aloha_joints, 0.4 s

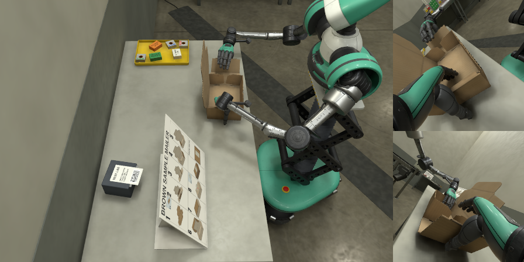R joints 16 37 -5 85 119 -78 -84, 464 -196 67, 15 70 -69, 14 68 72, 96, tips 15 -11 123, 21 102 125, 4 102 125, -13 103 122, -28 100 105. L joints 51 33 -52 85 86 -75 -59, 484 73 16, 1 -2 -100, 8 100 -2, 96, tips 16 10 123, 21 -106 124, 4 -106 125, -13 -107 122, -28 -105 102. Torso joints 291. Base. Camera 618 1160 1208, 0 -63 -77, -100 0 0
[0.894, 0.577, -0.900, 1.483, 1.503, -1.311, -1.038, 1.00, 0.016, 0.010, 0.123, 0.021, -0.106, 0.124, 0.004, -0.106, 0.125, -0.013, -0.107, 0.122, -0.028, -0.105, 0.102, 0.274, 0.647, -0.091, 1.478, 2.085, -1.358, -1.473, 1.00, 0.015, -0.011, 0.123, 0.021, 0.102, 0.125, 0.004, 0.102, 0.125, -0.013, 0.103, 0.122, -0.028, 0.100, 0.105, 0.291, 0.000, 0.000, 0.000]

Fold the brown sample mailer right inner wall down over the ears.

[0.895, 0.567, -0.918, 1.467, 1.483, -1.313, -1.033, 1.00, 0.016, 0.008, 0.123, 0.021, -0.106, 0.125, 0.004, -0.109, 0.126, -0.013, -0.107, 0.122, -0.027, -0.105, 0.102, 0.323, 0.638, -0.104, 1.503, 2.105, -1.387, -1.418, 0.89, 0.016, -0.006, 0.124, 0.021, 0.102, 0.126, 0.004, 0.103, 0.125, -0.013, 0.103, 0.122, -0.028, 0.102, 0.104, 0.291, 0.000, 0.000, 0.000]
